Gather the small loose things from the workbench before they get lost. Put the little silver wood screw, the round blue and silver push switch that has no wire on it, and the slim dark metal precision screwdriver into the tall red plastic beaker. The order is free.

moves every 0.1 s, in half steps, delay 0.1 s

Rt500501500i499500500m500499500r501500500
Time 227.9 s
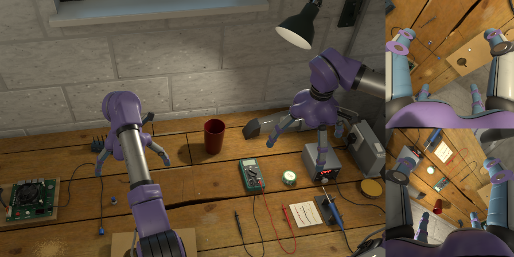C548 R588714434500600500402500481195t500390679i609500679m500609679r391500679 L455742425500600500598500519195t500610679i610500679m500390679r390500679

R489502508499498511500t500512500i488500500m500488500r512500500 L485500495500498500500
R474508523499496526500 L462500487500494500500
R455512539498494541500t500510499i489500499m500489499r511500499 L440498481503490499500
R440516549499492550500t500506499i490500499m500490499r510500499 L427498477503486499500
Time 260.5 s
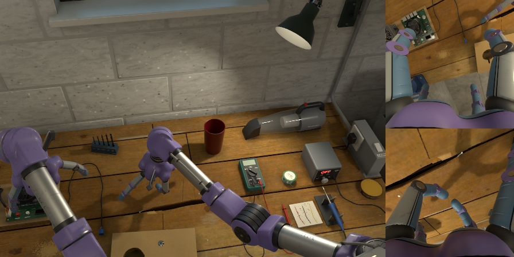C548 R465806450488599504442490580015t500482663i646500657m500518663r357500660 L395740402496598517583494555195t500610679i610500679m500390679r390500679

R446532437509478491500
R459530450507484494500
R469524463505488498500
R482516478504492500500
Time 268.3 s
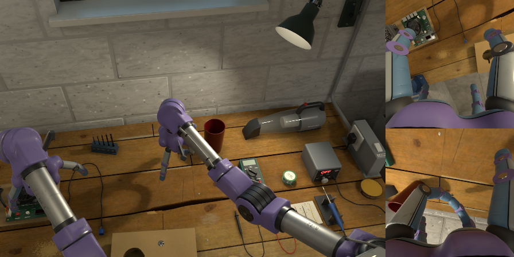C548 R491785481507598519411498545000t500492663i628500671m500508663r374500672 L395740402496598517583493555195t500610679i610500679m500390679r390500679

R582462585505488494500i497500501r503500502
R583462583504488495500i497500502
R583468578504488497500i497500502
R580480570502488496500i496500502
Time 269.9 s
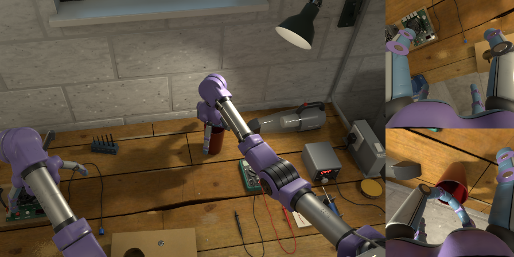C548 R525784512508597523405501531000t500492663i631500669m500508663r369500669 L395740402496598517583494555195t500610679i610500679m500390679r390500679

Rt500499500i510500492m500501500r489500492
Rt500491500i510500492m500508500r489500492
Ri508500494r492500494
Ri505500496m500507500r495500496
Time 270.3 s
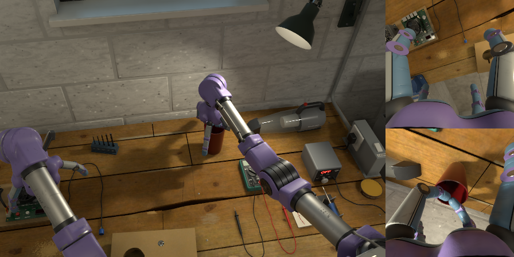C548 R525784512508597523405501531005t500487663i642500661m500512663r358500661 L395740402496598517583494555195t500610679i610500679m500390679r390500679

hold
Ri501500499r499500499
hold
hold
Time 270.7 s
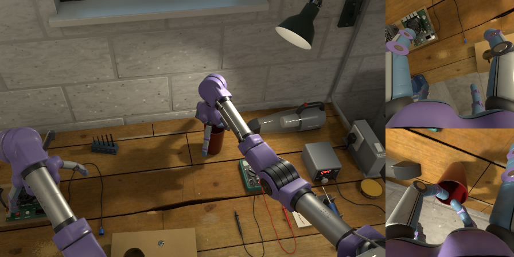C548 R525784512508597523405501531014t500483663i645500658m500517663r355500658 L395740402496598517583494555195t500610679i610500679m500390679r390500679

Rr498500498
R500496500t500493500m500507500
R500484500t500483501m500519503
R501474503499502502500t500481505m500519505
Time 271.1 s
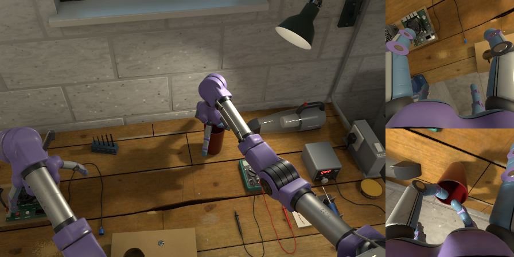C548 R525783512508597523405501531021t500479663i646500658m500520663r356500659 L395740402496598517583494555195t500610679i610500679m500390679r390500679

R508474511501518507500t500487504m500514504
R517478521504536515500
R524478529506550520500
R526474534506560525500
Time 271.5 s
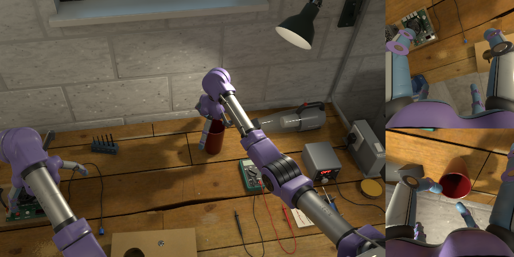C548 R527778515505597524412493547054t500463667i646500658m500537667r356500659 L395740402496598517583493555195t500610679i610500679m500390679r390500679

R530472540506570529500
R532470544505576531500
R535470543506574529500
R531472539506568529500
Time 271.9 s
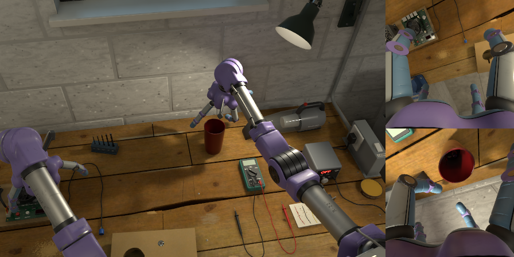C548 R534772524498596527451475584054t500463667i646500658m500537667r356500659 L395740402496598517583493555195t500610679i610500679m500390679r390500679

R527478532505560527500
R522480528505550522500
R518482524503540517500
R512488517503528512500
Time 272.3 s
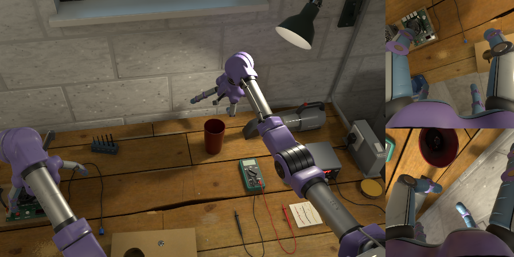C548 R539767530493595532495468594054t500463667i646500658m500537667r356500659 L395740402496598517583493555195t500610679i610500679m500390679r390500679

R507494510501516507500
R503500504
hold
hold
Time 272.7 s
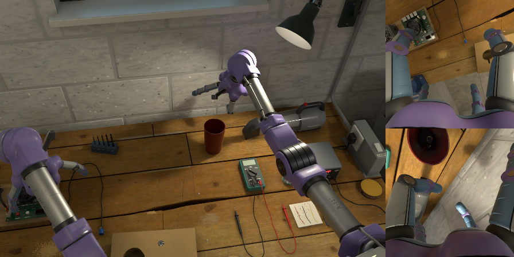C548 R540766532492594533507467594054t500463667i646500658m500537667r356500659 L395740402496598517583494555195t500610679i610500679m500390679r390500679

hold
hold
hold
hold
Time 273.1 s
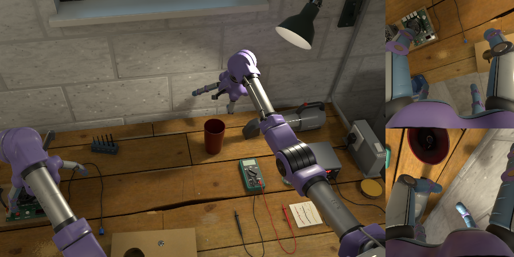C548 R540766532492594533506467594054t500463667i646500658m500537667r356500659 L395740402496598517583494555195t500610679i610500679m500390679r390500679

hold
hold
hold
hold
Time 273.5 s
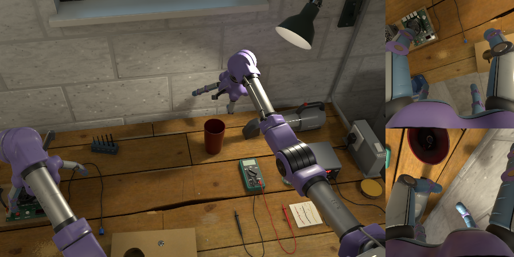C548 R540766532492594533506467594054t500463667i646500658m500537667r356500659 L395740402496598517583494555195t500610679i610500679m500390679r390500679

done
